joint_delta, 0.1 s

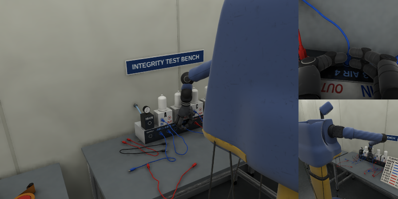R joints 74 44 -104 89 -60 -15 47, 784 -321 48, 10 0 -99, 7 100 0, 4, tips 0 -14 159, 15 11 159, -15 13 161. Torso joints 934. Base. Camera -361 719 799, 79 -52 -32, -57 -82 -6

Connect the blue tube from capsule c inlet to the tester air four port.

R500502500507498498506497t500519487i500486492m500482490 B500500500
